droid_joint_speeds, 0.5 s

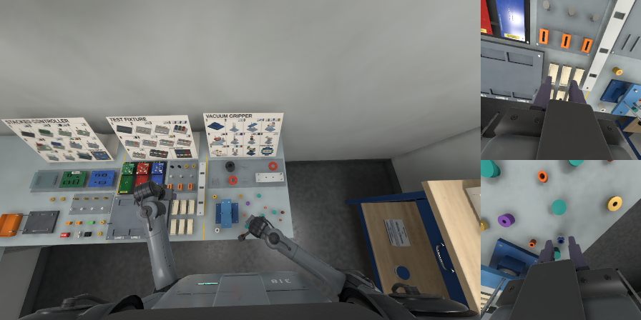R joints -17 22 -52 98 1 -71 99, 152 -75 47, 0 0 -100, -71 -71 0, 31. L joints -18 -7 21 111 0 -91 -22, 300 349 159, 0 0 -100, 0 -100 0, 36. Torso joints 726. Base. Camera 212 -2 980, 31 -1 -95, -3 -100 0

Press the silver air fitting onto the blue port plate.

[0.03, -0.05, 0.00, -0.16, 0.00, 0.11, -0.02, 0.67, 0.00, 0.00, 0.00, 0.00, 0.00, 0.00, 0.00, 0.62, 0.000, 0.000, 0.000, 0.000]
